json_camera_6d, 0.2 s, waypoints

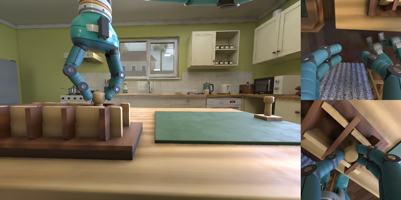R -110 -15 248, -1 100 10, 74 -6 67, 21, tips 0 -21 145, 12 17 147, -12 17 146. L -388 -90 113, 0 100 8, 100 1 -6, 34, tips 0 26 145, 12 -25 147, -12 -25 147. Base. Head -21 4. Camera 109, 0 -100 -8
{"right": {"position": [-0.110, -0.015, 0.248], "rotation": [-0.671, -0.078, 0.737, 0.741, -0.057, 0.669], "gripper": 0.021, "thumb": [0.000, -0.021, 0.145], "index": [0.012, 0.017, 0.147], "middle": [-0.012, 0.017, 0.146]}, "left": {"position": [-0.388, -0.090, 0.113], "rotation": [0.062, -0.077, 0.995, 0.998, 0.009, -0.061], "gripper": 0.034, "thumb": [0.000, 0.026, 0.145], "index": [0.012, -0.025, 0.147], "middle": [-0.012, -0.025, 0.147]}, "base": [0.000, 0.000, 0.000], "head": [-0.358, 0.076]}

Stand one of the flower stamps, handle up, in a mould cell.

{"right": {"position": [-0.099, -0.052, 0.250], "rotation": [-0.671, -0.078, 0.737, 0.741, -0.057, 0.669], "gripper": 0.032, "thumb": [0.000, -0.028, 0.145], "index": [0.012, 0.026, 0.147], "middle": [-0.012, 0.026, 0.146]}, "left": {"position": [-0.388, -0.090, 0.113], "rotation": [0.062, -0.078, 0.995, 0.998, 0.009, -0.061], "gripper": 0.034, "thumb": [0.000, 0.026, 0.145], "index": [0.012, -0.025, 0.147], "middle": [-0.012, -0.026, 0.147]}, "base": [0.000, 0.000, 0.000], "head": [-0.358, 0.076]}
